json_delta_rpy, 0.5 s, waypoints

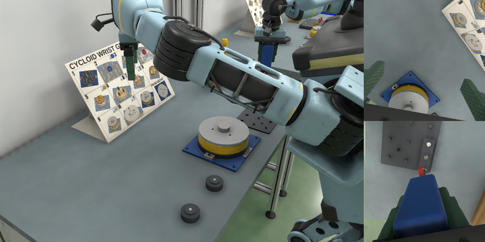R 400 -358 191, 0 -1 -100, 91 41 0, 42. L 618 188 301, 0 0 -100, 60 -80 0, 110. Base. Camera 12 855 688, 46 -70 -54, -84 -54 0

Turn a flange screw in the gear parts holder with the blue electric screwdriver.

{"right": {"position": {"x": -0.9, "y": -0.7, "z": 2.3}, "grip": 0.29}, "left": {"position": {"x": 0.0, "y": 0.0, "z": 0.1}}, "base": {"forward": -0.1, "left": -0.1, "turn_left": 0.0}}
